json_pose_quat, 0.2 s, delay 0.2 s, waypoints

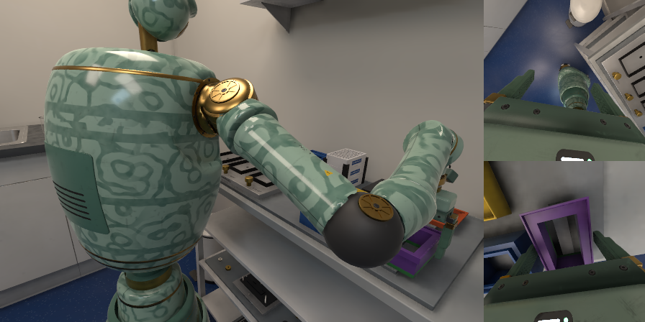R 233 -586 62, 0 -1 -100, -35 -94 0, 106. L 380 345 219, 0 0 -100, 29 -96 0, 110. Base. Camera -361 -533 400, 80 50 -33, 53 -85 1
{"right": {"position": [0.233, -0.586, 0.062], "rotation": [0.003, 0.984, -0.179, 0.001], "gripper": 0.106}, "left": {"position": [0.380, 0.345, 0.219], "rotation": [0.001, -0.989, -0.145, -0.003], "gripper": 0.110}, "base": [0.000, 0.000, 0.000]}

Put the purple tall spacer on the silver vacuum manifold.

{"right": {"position": [0.232, -0.586, 0.062], "rotation": [0.000, 0.984, -0.179, -0.001], "gripper": 0.080}, "left": {"rotation": [0.002, -0.990, -0.141, -0.005]}, "base": [0.000, 0.000, 0.001]}
